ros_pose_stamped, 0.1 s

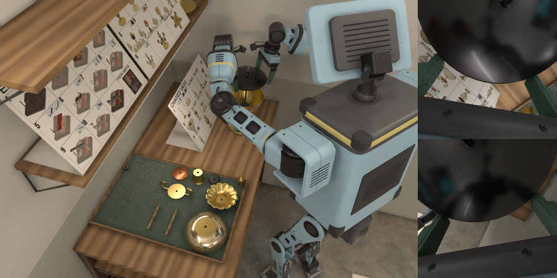R 545 -61 307, 4 18 -98, 97 -22 0, 110. L 581 94 306, -4 -18 -98, -97 22 0, 110. Base. Camera -424 819 1274, 58 -35 -74, -52 -85 -1
right_pose: {position: {x: 0.5451, y: -0.0609, z: 0.3065}, orientation: {x: -0.779, y: -0.620, z: -0.072, w: 0.059}}
right_gripper: {position: 0.1100}
left_pose: {position: {x: 0.5805, y: 0.0942, z: 0.3057}, orientation: {x: 0.620, y: -0.778, z: 0.058, w: 0.075}}
left_gripper: {position: 0.1100}
base: {forward: 0.0000, left: 0.0000, turn_left: 0.000}

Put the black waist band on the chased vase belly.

right_pose: {position: {x: 0.5458, y: -0.0536, z: 0.3025}, orientation: {x: -0.780, y: -0.617, z: -0.083, w: 0.063}}
right_gripper: {position: 0.1096}
left_pose: {position: {x: 0.5774, y: 0.0845, z: 0.3007}, orientation: {x: 0.616, y: -0.781, z: 0.065, w: 0.084}}
left_gripper: {position: 0.1094}
base: {forward: 0.0000, left: -0.0002, turn_left: -0.001}
